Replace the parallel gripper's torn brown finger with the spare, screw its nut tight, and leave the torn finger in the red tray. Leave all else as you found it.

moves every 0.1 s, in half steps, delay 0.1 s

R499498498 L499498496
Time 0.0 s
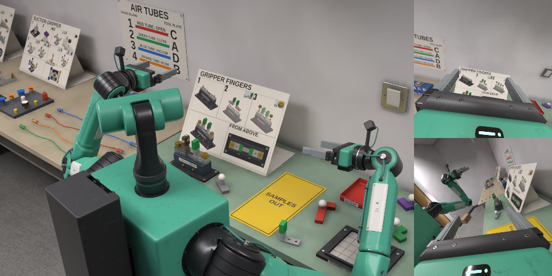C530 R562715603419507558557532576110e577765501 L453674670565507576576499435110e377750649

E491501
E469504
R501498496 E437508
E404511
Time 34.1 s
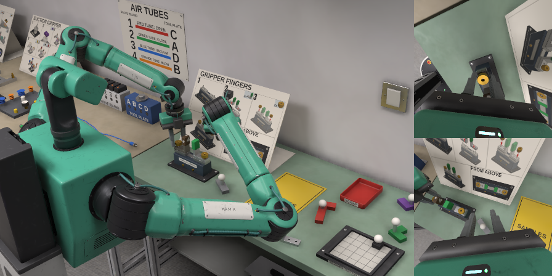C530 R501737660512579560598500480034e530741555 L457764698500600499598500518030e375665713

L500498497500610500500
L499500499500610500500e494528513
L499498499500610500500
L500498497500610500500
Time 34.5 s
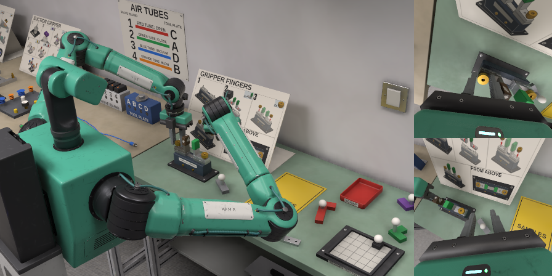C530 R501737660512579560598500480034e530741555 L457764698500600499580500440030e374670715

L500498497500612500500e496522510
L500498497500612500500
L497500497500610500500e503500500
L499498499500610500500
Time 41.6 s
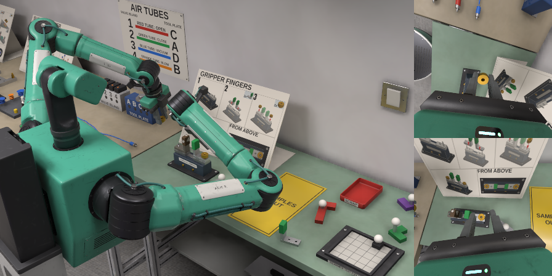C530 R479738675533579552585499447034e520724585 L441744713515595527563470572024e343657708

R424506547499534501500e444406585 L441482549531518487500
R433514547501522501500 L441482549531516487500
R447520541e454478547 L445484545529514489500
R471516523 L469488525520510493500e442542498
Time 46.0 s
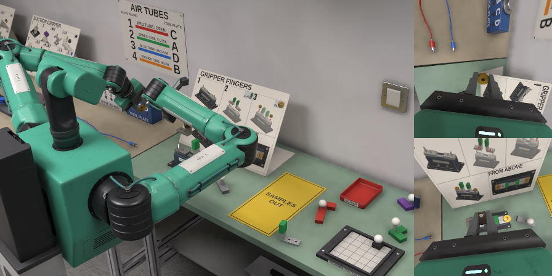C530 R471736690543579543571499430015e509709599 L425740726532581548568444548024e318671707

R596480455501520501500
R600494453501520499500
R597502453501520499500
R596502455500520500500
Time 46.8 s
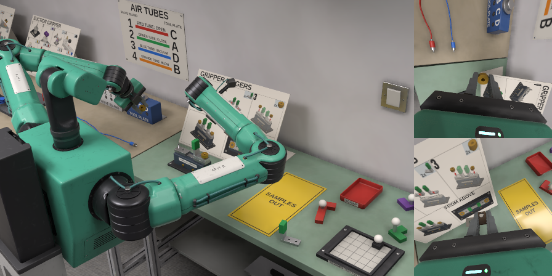C530 R513734672553579529548500412015e527708576 L425740726532581548568444548024e318671707

R594510453500520500500
R594510453500518500500e522502449
R595510452500518500500
R597510453501520499500
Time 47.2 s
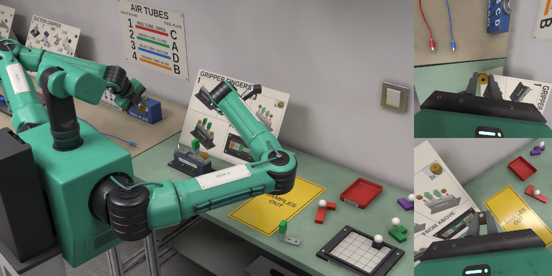C530 R534737662557580521535500406015e532710565 L425740726532581548568445548024e318671707

R596510455501520499500
R594512453500518500500
R594512453500518500500
R594510453500520500500
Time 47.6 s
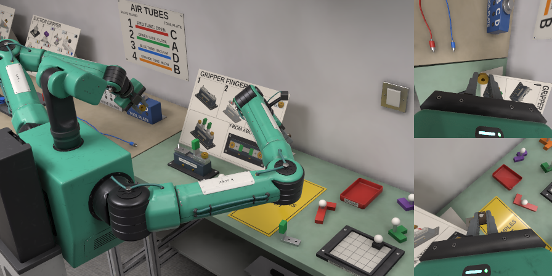C530 R555740653559580513521500402015e535711555 L425740726532581548568444548024e318671707

R594510453500520500500
R594510453501518499500
R594510453501518499500
R594510453500520500500
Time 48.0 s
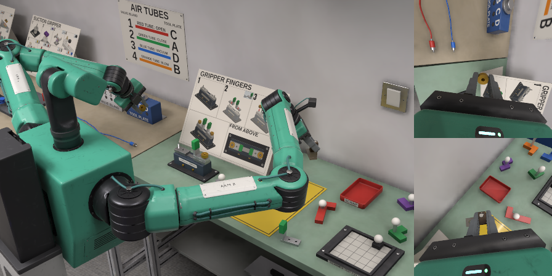C530 R576743644561579504507500400015e537712549 L425740726532581548568444548024e318671707

R591516453500520500500
R589526456500518497500
R582542458500518497500
R571556464501518499500
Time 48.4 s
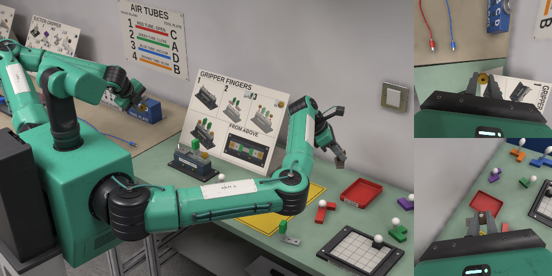C530 R596748634561579495493499400015e537713547 L426740726532581548568444548024e318671707

R544558475501512499500
R518548489
R503526497
R499506499500500500500
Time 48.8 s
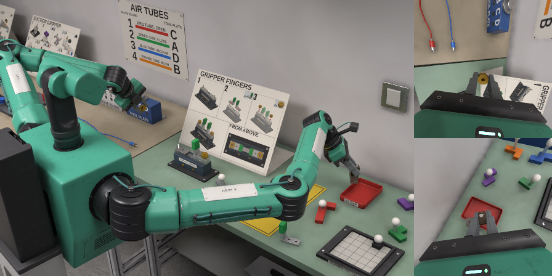C530 R604760630561579491486500401015e537718548 L426740726532581548568445548024e318671707

hold
hold
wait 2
R497498500
hold
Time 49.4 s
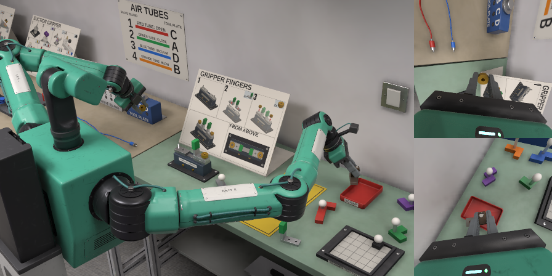C530 R604760630560579491485500401015e537719548 L426740726532581548568445548024e318671707

hold
R497498497
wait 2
R515510487
R530522476
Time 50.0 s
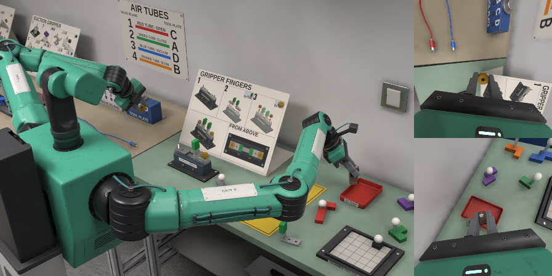C530 R604760631560579491486500401015e537719548 L426740726532581548568445548024e318671707

R531530475
R523532481
R514532488
R503530494
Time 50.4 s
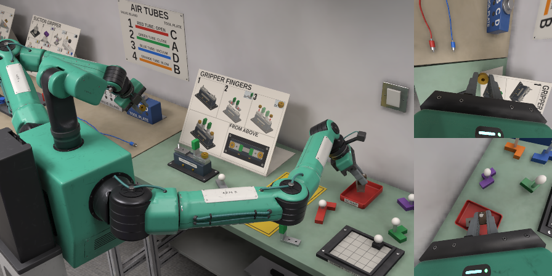C530 R610766627560579491486500401015e537721547 L426740726532581548568445548024e318671707

R499524499
R499516499
hold
R497500497
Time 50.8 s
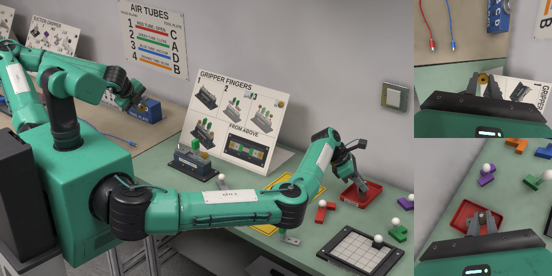C530 R611772626560579491486500401015e536724547 L426740726532581548568445548024e318671707

hold
hold
R500500497500500500520
hold
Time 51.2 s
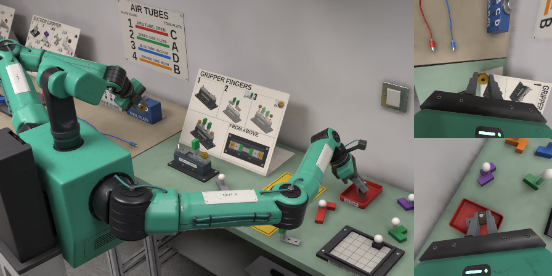C530 R610772626560579491486500401015e536724547 L426740726532581548568444548024e318671707

hold
R499498499
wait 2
R493462499
R489426498500500500515
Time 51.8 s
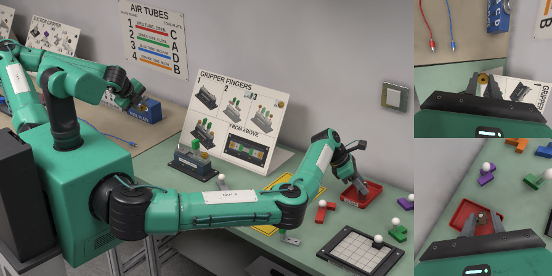C530 R610773626560579491486499401035e536724547 L426740726532581548568445548024e318671707

R483410495500502500500
R474416490e505462491
R457424479500506500500e506464476
R438434465500510500500
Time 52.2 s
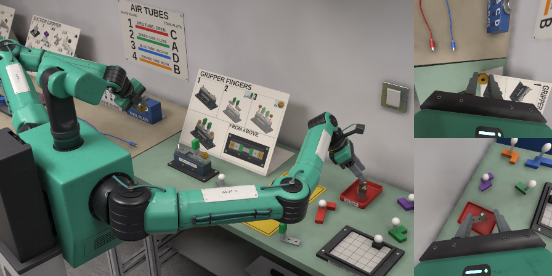C530 R607756625561579490485500401050e538717544 L425740726532581548568444548024e318671707

R423454454500514500500
R414472449501514501500
R410490447500512503500
R410498447499512501500
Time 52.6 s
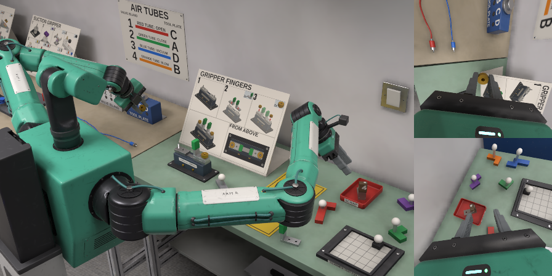C530 R589745615560579486476501403050e539713531 L425740726532581548568445548024e318671707

R410500447499514501500e501480457
R408500446499514501500e502454459
R407500448499512501500e497444462 Le507494501
R407502448499512501500e496442469
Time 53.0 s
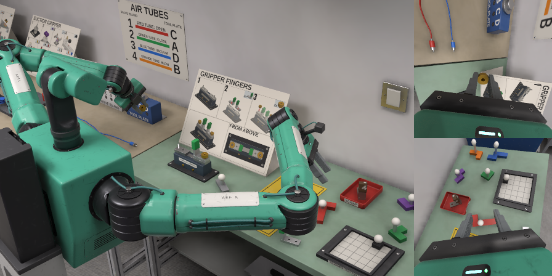C530 R572745606558579480468500405050e539709523 L426740726532581548568445548024e318671707

R408504446499514501500e494444471
R408506449501514501500e492442479
R411524452500514503500e492446485
R419544453499514501500e493452496
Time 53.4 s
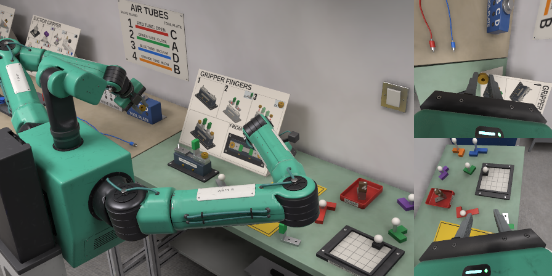C530 R553746595557579476460501408050e538697516 L426740726532581548568445548024e318670707

R429562459499514501500e495464512
R442568466500512503500e499490516
R465548479500508503500
hold
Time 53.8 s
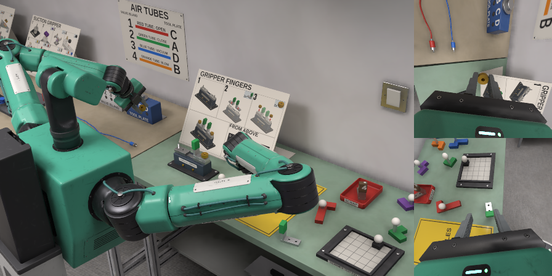C530 R538757586554579470452500412050e537690517 L425740726532581548568444548024e318671707

hold
hold
hold
hold
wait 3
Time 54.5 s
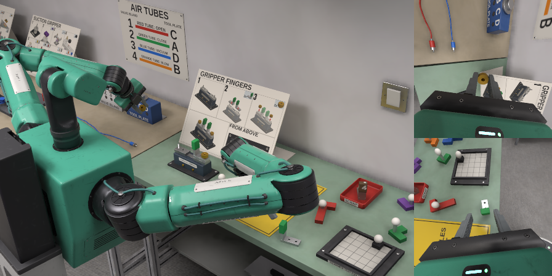C530 R536760585553579470450500413050e537691517 L426740726532581548568445548024e318671707

R504520490
R509540481500502500500
R512544481
R514538488
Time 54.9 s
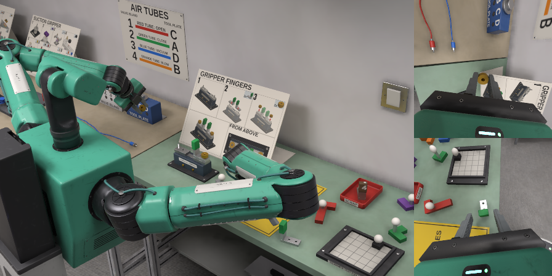C530 R538765583553579469450500414050e537693516 L426740726532581548568445548024e318671707

R515536489
R512532490
R507520493
hold
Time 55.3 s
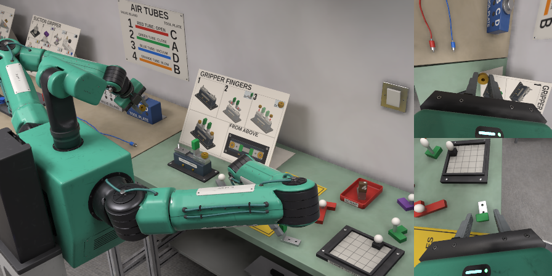C530 R540773581553579469450500414050e538697514 L426740726532581548568445548024e318671707

hold
R499498499501500499460
R499498499501500499460
R499498499500500500460
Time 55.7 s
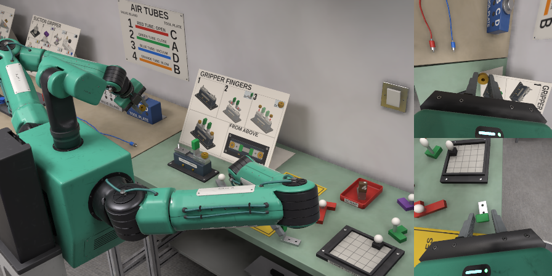C530 R541773581553579469450500414029e538698514 L426740726532581548568445548024e318671707

hold
hold
hold
R499456499e496474499
R499414499
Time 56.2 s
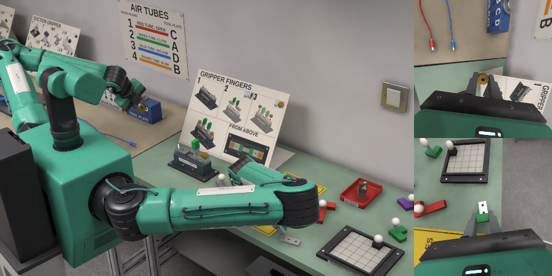C530 R541773581553579469450500414025e538698514 L426740726532581548568445548024e318671707

R492402506500494500500
R488416513500488500500
R483436525499478499500
R479452532499468499500e496472507
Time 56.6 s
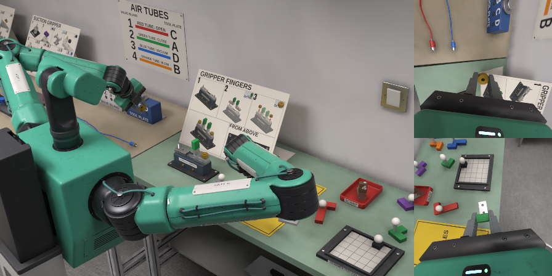C530 R539753584555579473455500411025e536689511 L425740726532581548568444548024e318671707

R475464539500462500500e496474510
R471470541500462500500e498478511
R468476544500462500500
R467480548500462500500
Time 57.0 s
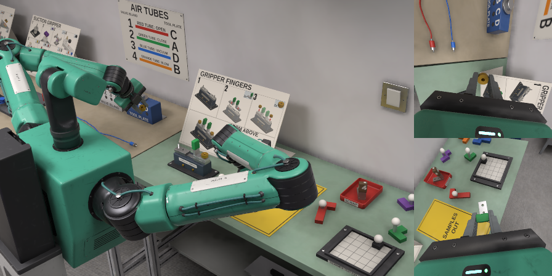C530 R533746592560579488482499402025e535684514 L425740726532581548568445548024e318671707

R465484550501462499500
R464488548503462500500
R463490550501462501500e498488526
R463490550500462500500
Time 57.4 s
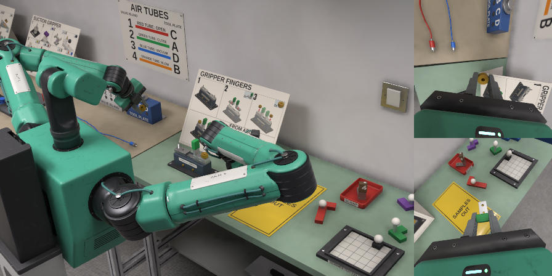C530 R526743603561579506510500401025e535682518 L426740726532581548568445548024e318671707

R463490550500462500500
R461490548500462500500
R461488548500462500500
R461488548500462500500e499490518
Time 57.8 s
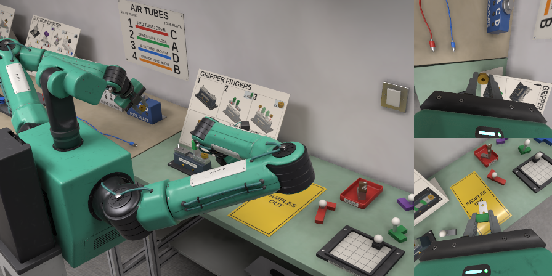C530 R518741615557579523538499407025e535680524 L426740726532581548568445548024e318671707

R461490548501462501500e498490517
R460490547503462500500
R460488547501462499500
R460488547500462500500
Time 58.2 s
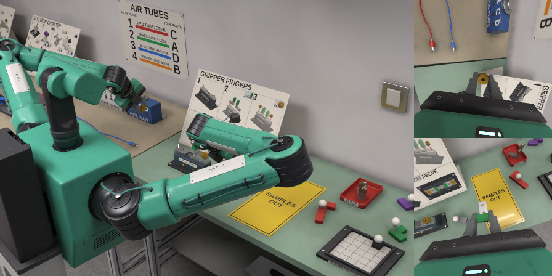C530 R509740626548579538562500422025e534678528 L425740726532581548568444548024e318671707

R458490549500462500500
R460490547501462501500e498500520
R460488547501462501500e498498520
R458488546501462501500e500500521
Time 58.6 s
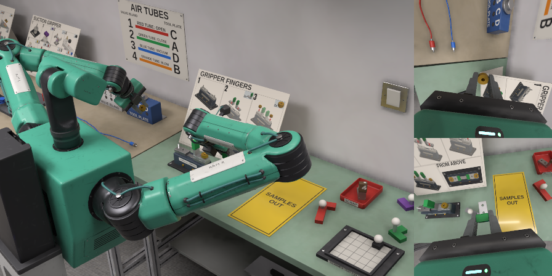C530 R500738637535579550582500443025e534678533 L425740726532581548568445548024e318671707

R458488546500462500500e500502524
R458488546501460499500e498504526
R460488544501462501500e498504526
R458490543501462501500e497506530
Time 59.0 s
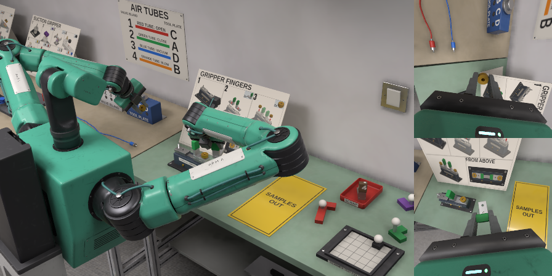C530 R491736647519579558595500469025e534678539 L425740726532581548568445548024e318671707

R458490543500462500500e497506533
R458490543500462500500e496508534
R458490543503462500500e496508534
R458492543503462500500
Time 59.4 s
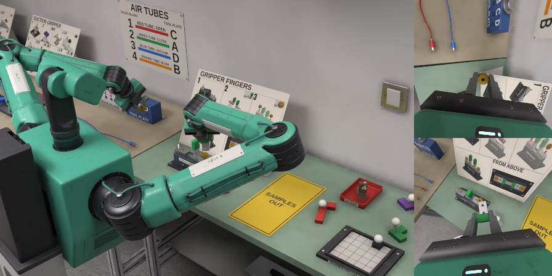C530 R482734657502580560600500497025e533678546 L425740726532581548568445548024e318671707

R458492543501462501500
R458492543500462500500
R458494543500462500500
R458494540501462501500
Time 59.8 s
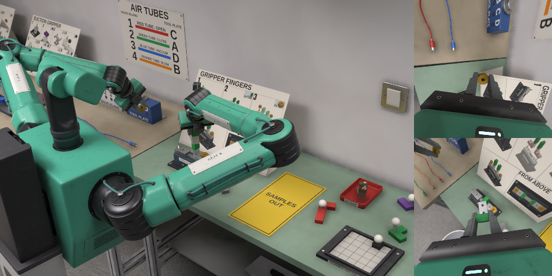C530 R473733667485580559597500525025e532681555 L425740726532581548568445548024e318671707

R458498540501462501500
R459500539501462499500
R459506539501462499500
R461512537501462501500
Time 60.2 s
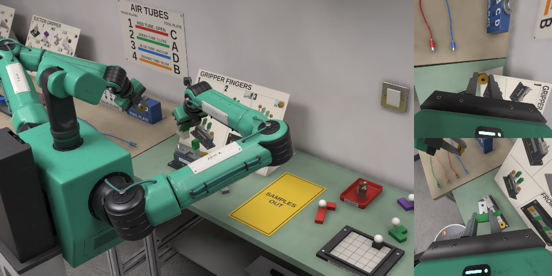C530 R464733676469579552586500551025e529687566 L425740726532581548568445548024e318670707

R465520533501462501500
R470528527500466500500
R478546518500478500500
R488560508e492536520
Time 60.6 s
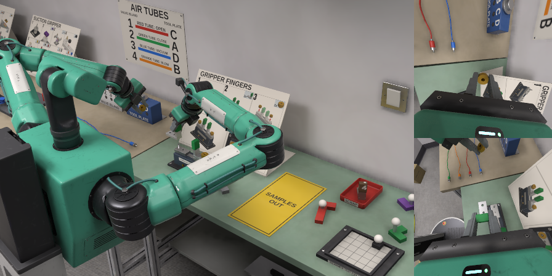C530 R457739684455579542569501572025e526697577 L425740726532581548568445548024e318670707

R497542500e499516504
Re500504500
R501498496501500499500
hold
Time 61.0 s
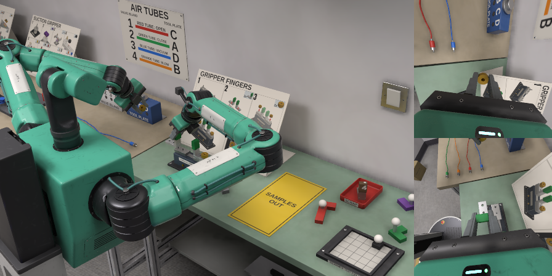C530 R456746685455579541568501573025e525701579 L425740726532581548568444548024e318671707

hold
hold
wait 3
R512502511
R527506524
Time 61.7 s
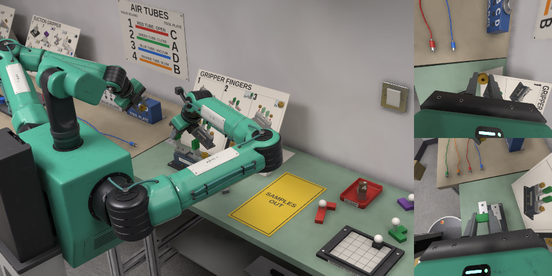C530 R456746685455579542568500573025e525701579 L425740726532581548568444548024e318671707

R532510530
R530512527
R518512516503500500500
R506510505
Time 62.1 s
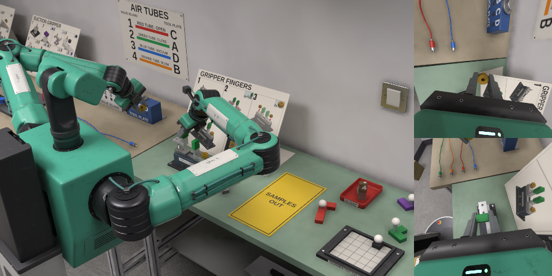C530 R463749691455579541568500573025e523704582 L426740726532581548568445548024e318671707

R501506499
hold
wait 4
R501498496
hold
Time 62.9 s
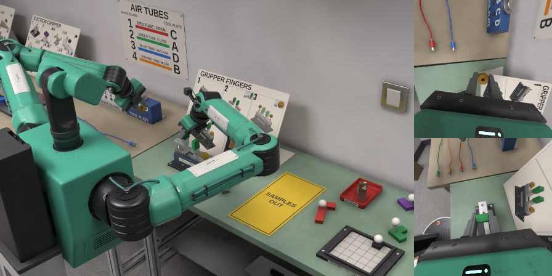C530 R463750692455579542568500573025e523706582 L425740726532581548568445548024e318671707

hold
hold
R498502496
R497506497
R500510497
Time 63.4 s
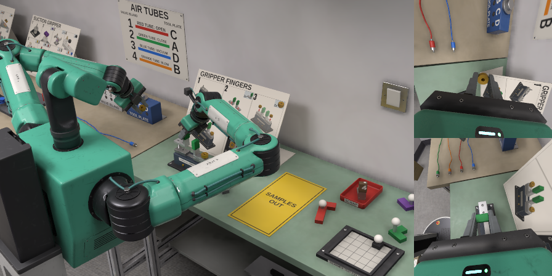C530 R463751692455579542568500573025e524706582 L425740726532581548568445548024e318671707

R500510497
R500506497
R500500497
hold
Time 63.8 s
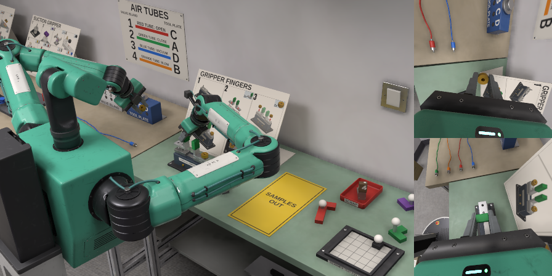C530 R463753692455579542568500573025e524708582 L425740726532581548568445548024e318671707

hold
R500504497
R500512497
R500518497
R500516497
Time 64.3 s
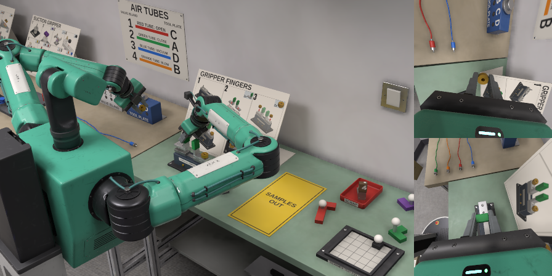C530 R463755692455579542568500573025e523708582 L425740726532581548568444548024e318671707

R500510497
hold
hold
hold
R500500497499500499518
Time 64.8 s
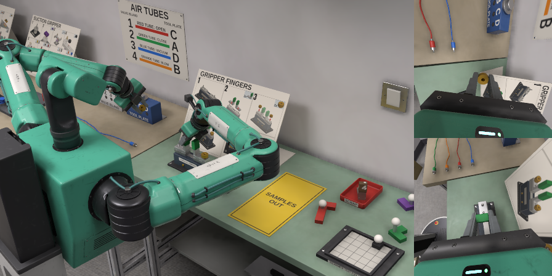C530 R463757692455579542568500573025e523710582 L425740726532581548568444548024e318671707

hold
hold
hold
hold
hold
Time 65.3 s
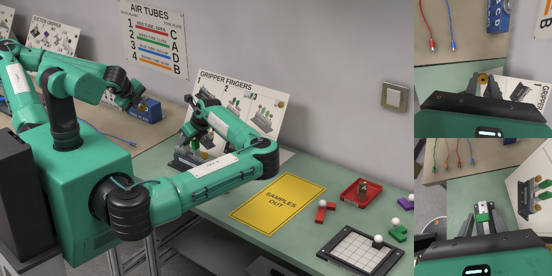C530 R463757692455579542568500573043e523709582 L425740726532581548568445548024e318671707

R507470490
R513444482
R516432479
R517436478501500499500
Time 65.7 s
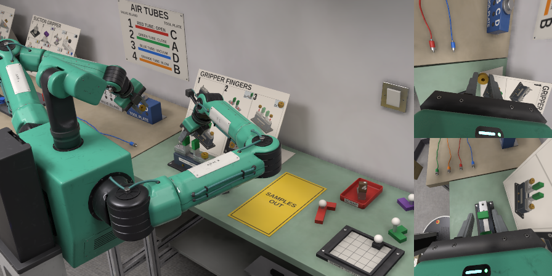C530 R465750690455579542568500573043e524706580 L425740726532581548568445548024e318671707

R527448473501506493500
R538462467502510486500 L503498494499498501500
R548480457502514477500 L523502478487492505500
R554490452503516473500e515444451 L545506457478486510500
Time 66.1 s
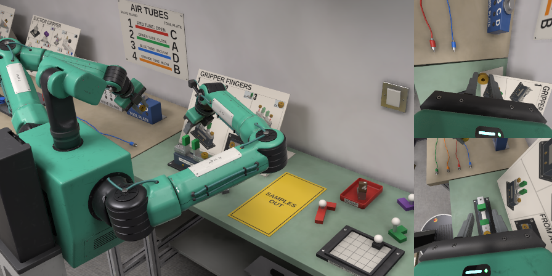C530 R472740684464582545572493570043e527698574 L426740725531582547567446550024e319670707

R559494451504516471500 L557506446472484513500
R557494452504518471500 L557506446469484513500
R554494452503518470500 L554508447471484511500
R554492452503518470500 L553508448471484511500
